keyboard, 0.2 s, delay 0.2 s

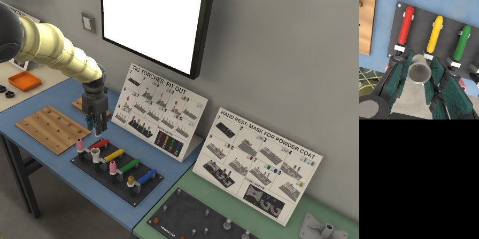R -235 819 892, -1 100 0, 82 1 -58, 29. Base. Camera 1026, 6 64 76, 100 -10 0

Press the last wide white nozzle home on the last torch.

> d29 r1 s30 x29
